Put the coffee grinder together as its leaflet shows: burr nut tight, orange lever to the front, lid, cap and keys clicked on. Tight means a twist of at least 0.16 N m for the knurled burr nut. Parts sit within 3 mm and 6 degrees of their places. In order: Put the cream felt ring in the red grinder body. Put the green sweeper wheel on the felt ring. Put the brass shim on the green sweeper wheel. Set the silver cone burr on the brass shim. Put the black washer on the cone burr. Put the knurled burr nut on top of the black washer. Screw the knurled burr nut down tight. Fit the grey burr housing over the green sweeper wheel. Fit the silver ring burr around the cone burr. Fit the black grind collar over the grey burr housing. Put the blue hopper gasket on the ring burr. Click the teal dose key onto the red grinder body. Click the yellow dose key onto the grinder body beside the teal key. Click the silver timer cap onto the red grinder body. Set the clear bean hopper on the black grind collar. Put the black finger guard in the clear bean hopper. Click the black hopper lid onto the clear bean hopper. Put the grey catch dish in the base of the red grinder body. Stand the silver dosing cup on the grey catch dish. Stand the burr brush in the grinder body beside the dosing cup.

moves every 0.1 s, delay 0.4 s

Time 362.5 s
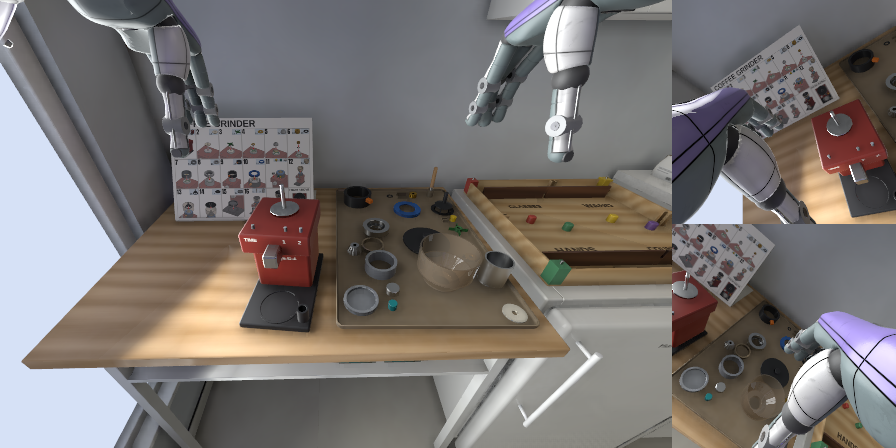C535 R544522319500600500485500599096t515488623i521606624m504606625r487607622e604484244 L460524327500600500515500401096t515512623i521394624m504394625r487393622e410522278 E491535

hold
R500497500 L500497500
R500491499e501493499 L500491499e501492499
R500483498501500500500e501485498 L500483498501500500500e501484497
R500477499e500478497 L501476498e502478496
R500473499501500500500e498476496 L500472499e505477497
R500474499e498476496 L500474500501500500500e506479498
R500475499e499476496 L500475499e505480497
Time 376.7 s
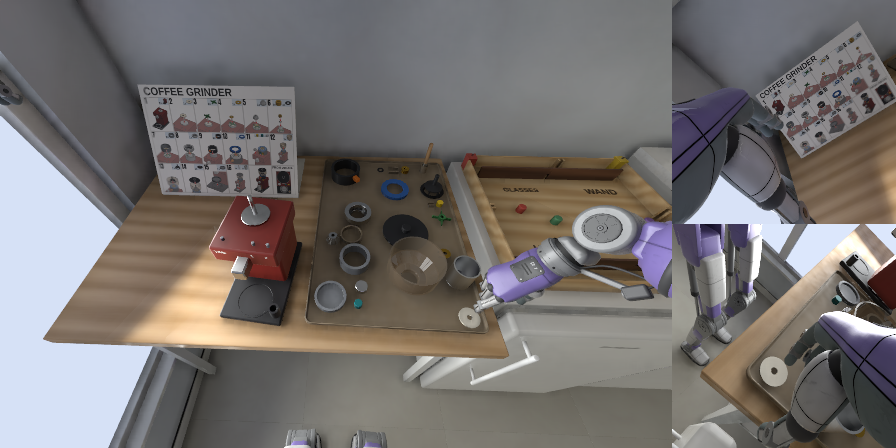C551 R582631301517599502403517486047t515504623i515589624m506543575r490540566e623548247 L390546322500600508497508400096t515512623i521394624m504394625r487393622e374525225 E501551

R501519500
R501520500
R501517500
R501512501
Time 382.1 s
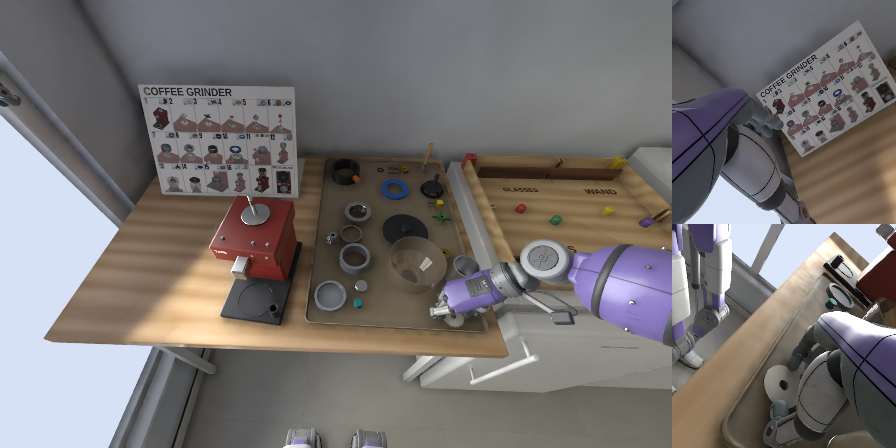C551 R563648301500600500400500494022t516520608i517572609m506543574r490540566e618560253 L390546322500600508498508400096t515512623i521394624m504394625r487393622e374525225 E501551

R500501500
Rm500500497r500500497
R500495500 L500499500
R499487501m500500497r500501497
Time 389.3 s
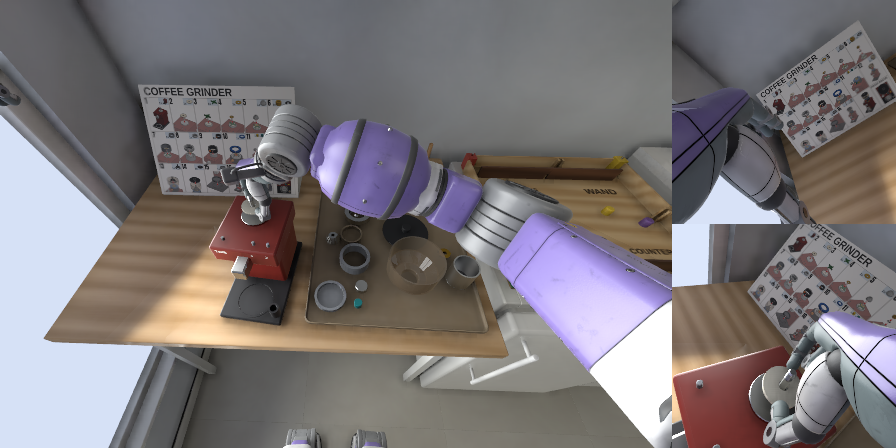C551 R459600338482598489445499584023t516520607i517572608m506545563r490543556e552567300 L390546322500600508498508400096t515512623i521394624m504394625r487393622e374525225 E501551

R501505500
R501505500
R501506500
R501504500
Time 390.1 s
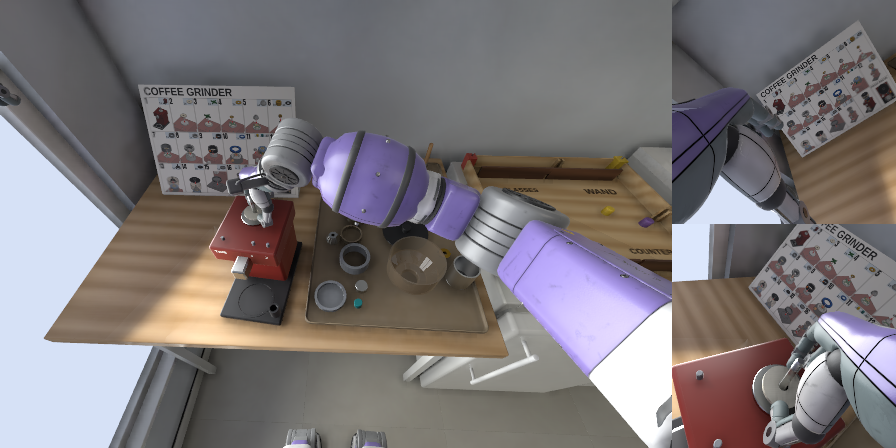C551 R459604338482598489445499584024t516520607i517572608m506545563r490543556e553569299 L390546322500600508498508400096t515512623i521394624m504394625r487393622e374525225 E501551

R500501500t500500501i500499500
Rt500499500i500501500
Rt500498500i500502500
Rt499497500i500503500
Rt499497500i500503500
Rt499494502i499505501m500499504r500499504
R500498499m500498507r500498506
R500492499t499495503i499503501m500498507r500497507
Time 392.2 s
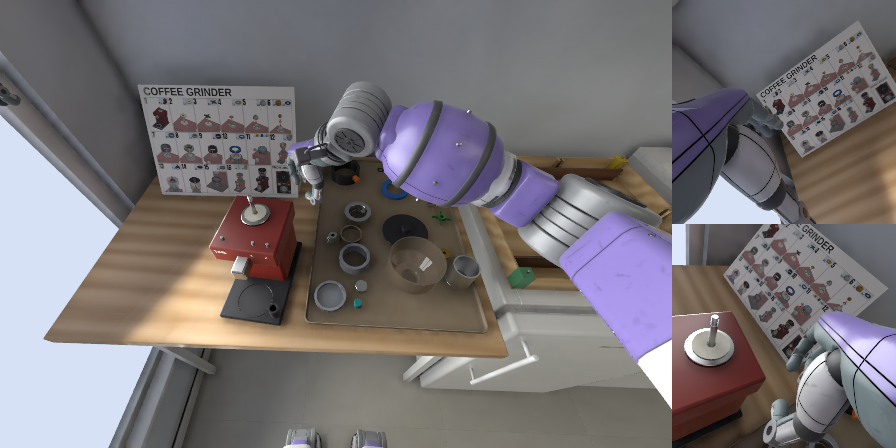C551 R486596345487599493446499584020t516521606i517571608m506543574r490540566e573564297 L389546322500600508498508400096t515512623i521394624m504394625r487393622e374525225 E501551

R551520515501500497500r500501500
R549518514501500498500i500501500r500500501
R550518515501501498500
R550518514501501498500e517495488
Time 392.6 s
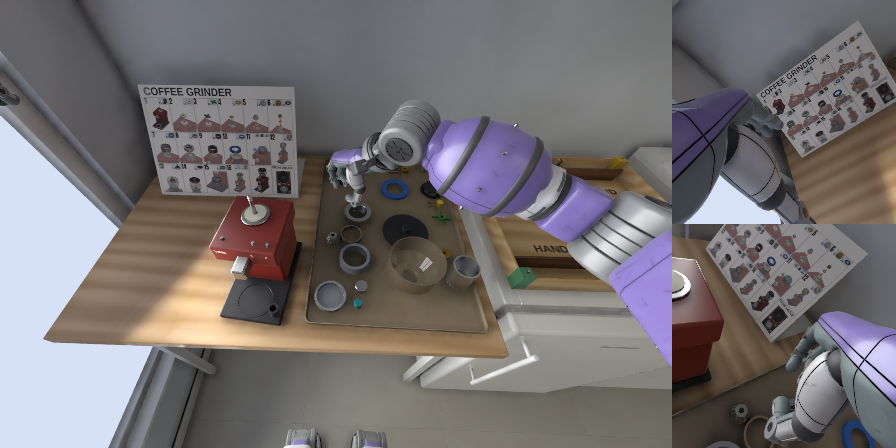C551 R506605351489599494446499584017t516524606i517569608m506543574r490540566e586564291 L389546322500600508498508400096t515512623i521394624m504394625r487393622e374525225 E501551

R551518513501500498500
R552517512502500498500
R550518513502501498500
R548518514501501498500
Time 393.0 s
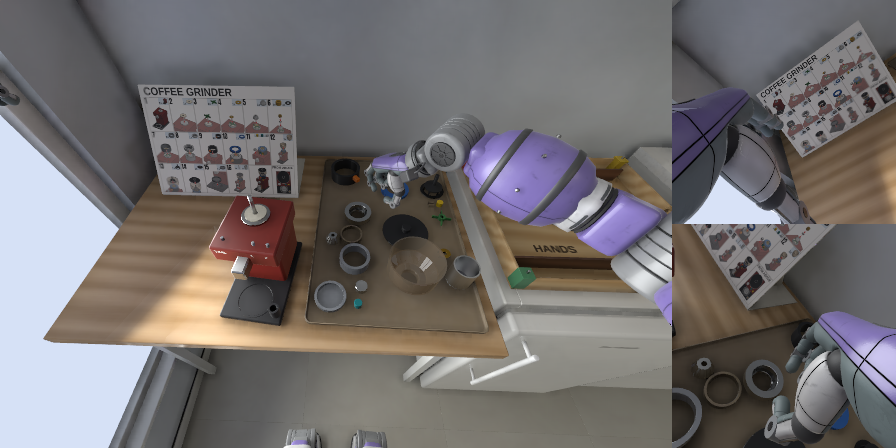C551 R530614358493600496446500584017t516524606i517569608m506543574r490540567e596564283 L389546322500600508498508400096t515512623i521394624m504394625r487393622e374525225 E501551

R548520514501500498500
R547521514501500498500
R543523512501500497500
R536523510
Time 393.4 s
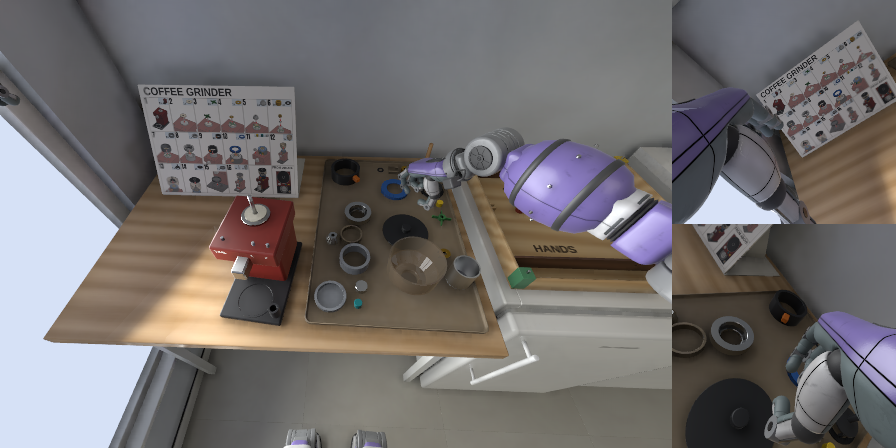C551 R549620363496600498447499585017t516524606i517569608m506543574r490540567e600563280 L389546322500600508498508400096t515512623i521394624m504394625r487393622e374525225 E501551

R523522506501500498500
R509519503
R502512501501501499500
hold
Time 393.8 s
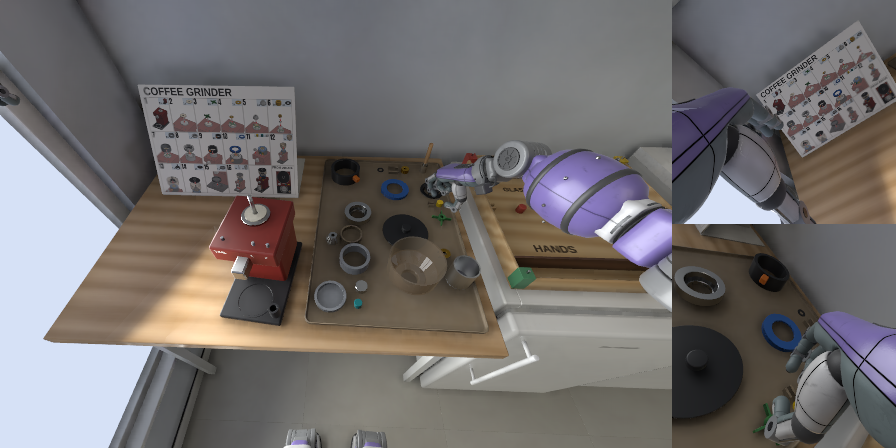C551 R569629369498600499447500585017t516524606i517569608m506543574r490540567e599565280 L389546322500600508498508400096t515512623i521394624m504394625r487393622e374525225 E501551

hold
hold
R500508500
R499516500500499500500
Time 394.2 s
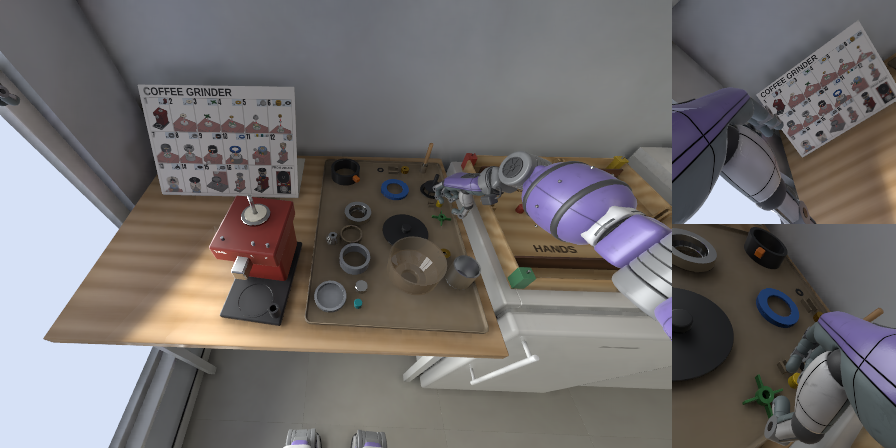C551 R575637371500600500447500585017t516524606i517569608m506543574r490540567e595568281 L389546322500600508498508400096t515512623i521394624m504394625r487393622e374525225 E501551

R499522499
R499522499
R500520499
R499514500
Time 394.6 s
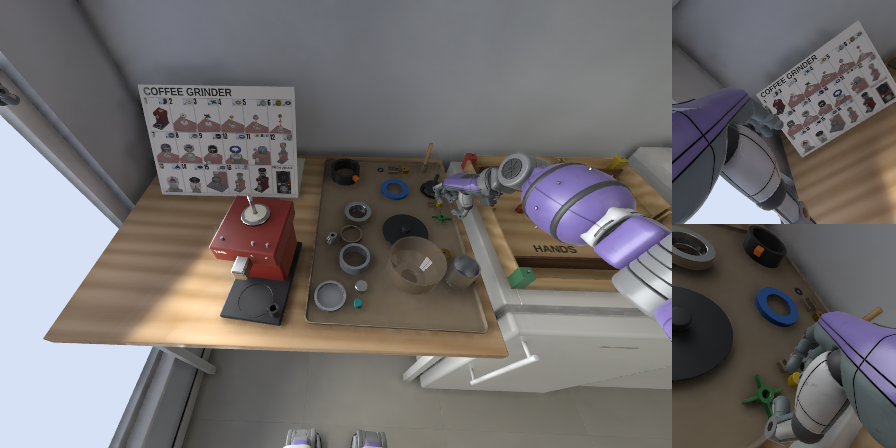C551 R575639371500600500447500585017t516524606i517569608m506543574r490540567e593570282 L389546322500600508498508400096t515512623i521394624m504394625r487393622e374525225 E501551

hold
hold
R500502499t501500500
hold
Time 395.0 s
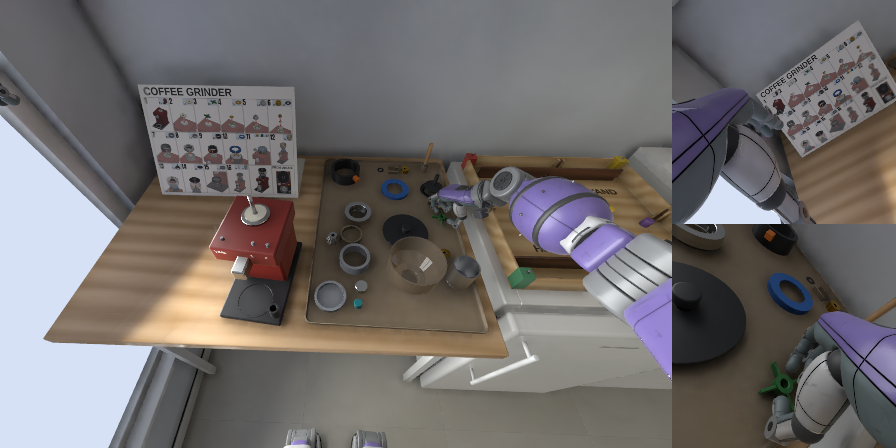C551 R575647370500600500447500585017t516524606i517569608m506543574r490540567e589573283 L390546322500600508498508400096t515512623i521394624m504394625r487393622e374525225 E501551

Rt501503500i500498501
Rt501505500i501496501
hold
Ri500495500
Rt500502500i500496500
Ri500496500
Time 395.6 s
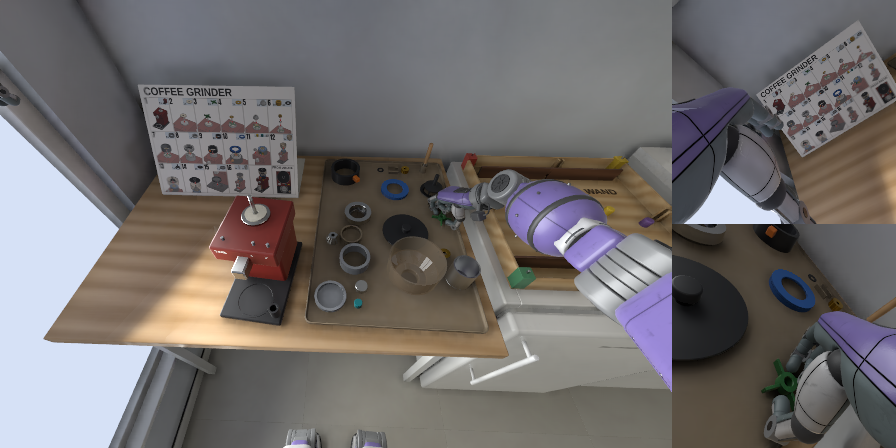C551 R575648371500600500447499585015t517526606i517568607m506543574r490540567e588573283 L389546322500600508498508400096t515512623i521394624m504394625r487393622e374525225 E501551

Rt500498500i500500501r500500499
Rt500500499i500498499m500500499r500500498
Rt500503498i501496498m500500497r500500497
Rr500500497
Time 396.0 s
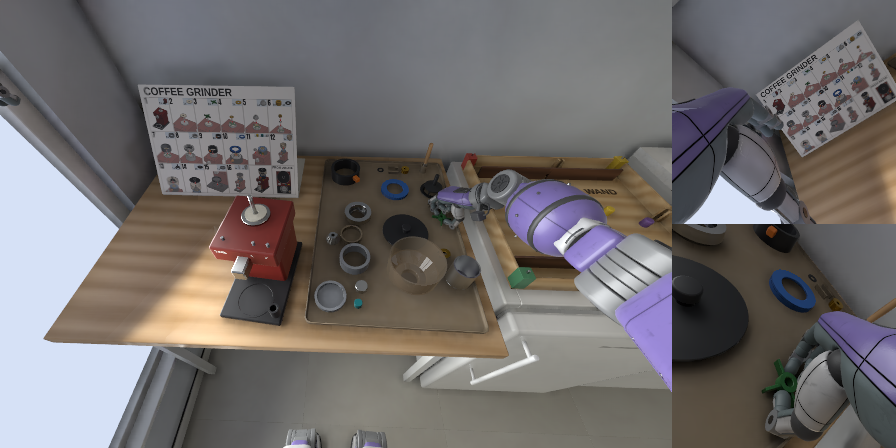C551 R575648371500600500447500585008t518529606i518563607m506543574r490540567e588573283 L390546322500600508498508400096t515512623i521394624m504394625r487393622e374525225 E501551

Rt500505499i500496499m500500497r500500497
R500499500i500495499m500500497r500500497 L500499500
R499493500m500500497r500500497
R496485499m500500497r500500497
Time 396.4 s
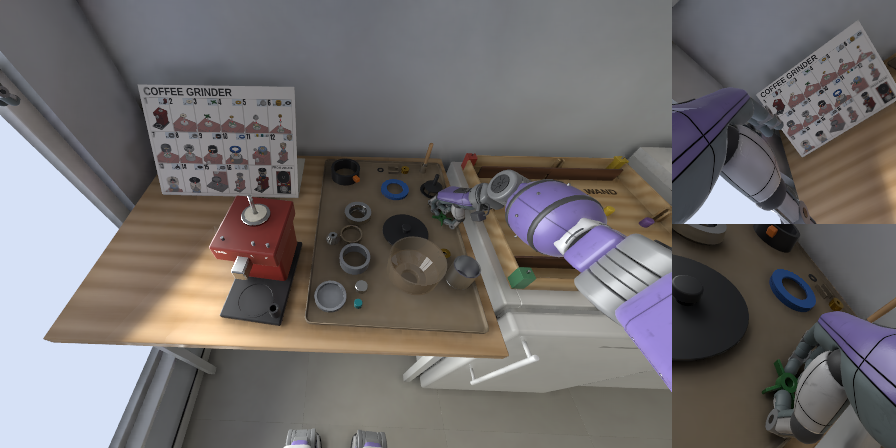C551 R575649370500600500447500585007t518530605i518562606m506543571r490540564e588573283 L390546322500600508498508400096t515512623i521394624m504394625r487393622e374525225 E501551

R487475496
R475469492t500501499i500496499m500500497r500501497
R464469488m500501498r500501498
R456471486i501496498r500501499
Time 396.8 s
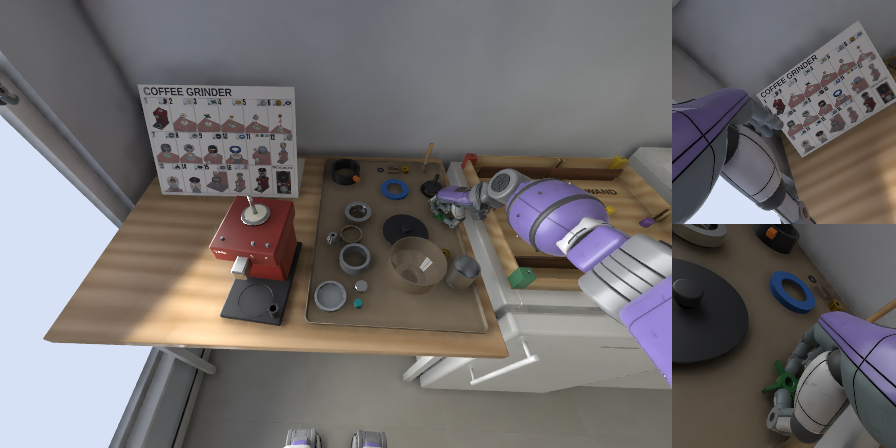C551 R574646370500600500447500585007t518531606i518562607m506543568r490540560e591572282 L389546322500600508498508400096t515512623i521394624m504394625r487393622e374525225 E501551

R453475485t500502499m500501499r500501500
R453478486t500503499i501495498m500501499r500501499
R455478487i501495498r500501499
R457478488m500500499e494496509
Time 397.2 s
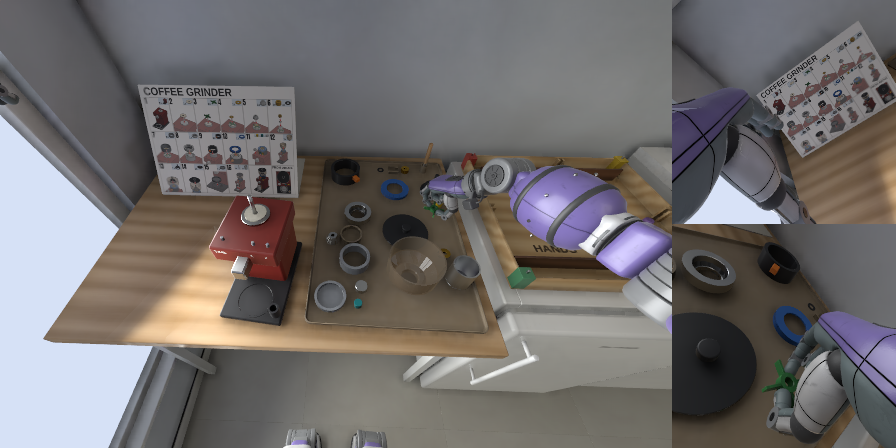C551 R562634366501600501447500585007t518531606i518562608m506544565r490541557e597569279 L389546322500600508498508400096t515512623i521394624m504394625r487393622e374525225 E501551

R455478489t500505498i501493497
R452478489499499500500m500500499
R454478489
R454476488
